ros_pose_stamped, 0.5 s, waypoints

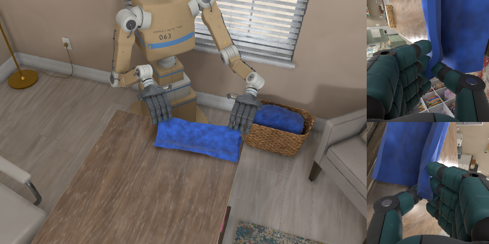R 586 -292 855, 88 -5 -47, 47 -1 88, 0, tips 0 -13 180, 43 8 183, 14 8 183, -14 8 183, -43 8 183. L 825 22 860, 59 -69 -41, -27 31 -91, 0, tips 0 17 180, 43 -4 183, 14 -4 183, -14 -4 183, -43 -4 183. Camera 1728 -751 2145, -61 31 -73, 45 89 0
right_pose: {position: {x: 0.5863, y: -0.2924, z: 0.8552}, orientation: {x: 0.617, y: 0.594, z: 0.353, w: 0.377}}
right_gripper: {position: 0.0000}
right_thumb: {thumb_x: 0.0000, thumb_y: -0.0127, thumb_z: 0.1797}
right_index: {index_x: 0.0427, index_y: 0.0079, index_z: 0.1833}
right_middle: {middle_x: 0.0142, middle_y: 0.0080, middle_z: 0.1834}
right_ring: {ring_x: -0.0142, ring_y: 0.0079, ring_z: 0.1833}
right_little: {little_x: -0.0427, little_y: 0.0079, little_z: 0.1833}
left_pose: {position: {x: 0.8245, y: 0.0223, z: 0.8605}, orientation: {x: -0.291, y: 0.787, z: -0.510, w: 0.188}}
left_gripper: {position: 0.0000}
left_thumb: {thumb_x: 0.0000, thumb_y: 0.0171, thumb_z: 0.1797}
left_index: {index_x: 0.0427, index_y: -0.0042, index_z: 0.1834}
left_middle: {middle_x: 0.0142, middle_y: -0.0042, middle_z: 0.1834}
left_ring: {ring_x: -0.0142, ring_y: -0.0042, ring_z: 0.1834}
left_little: {little_x: -0.0427, little_y: -0.0041, little_z: 0.1834}

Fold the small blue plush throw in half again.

right_pose: {position: {x: 0.6050, y: -0.3105, z: 0.8686}, orientation: {x: 0.613, y: 0.558, z: 0.369, w: 0.420}}
right_thumb: {thumb_x: 0.0000, thumb_y: 0.0115, thumb_z: 0.1672}
right_index: {index_x: 0.0427, index_y: -0.0015, index_z: 0.1790}
right_middle: {middle_x: 0.0142, middle_y: -0.0015, middle_z: 0.1790}
right_ring: {ring_x: -0.0142, ring_y: -0.0015, ring_z: 0.1790}
right_little: {little_x: -0.0427, little_y: -0.0016, little_z: 0.1790}
left_pose: {position: {x: 0.8530, y: -0.0045, z: 0.8823}, orientation: {x: -0.303, y: 0.742, z: -0.551, w: 0.232}}
left_thumb: {thumb_x: 0.0000, thumb_y: -0.0056, thumb_z: 0.1683}
left_index: {index_x: 0.0427, index_y: 0.0063, index_z: 0.1781}
left_middle: {middle_x: 0.0142, middle_y: 0.0063, middle_z: 0.1781}
left_ring: {ring_x: -0.0142, ring_y: 0.0063, ring_z: 0.1781}
left_little: {little_x: -0.0427, little_y: 0.0064, little_z: 0.1781}
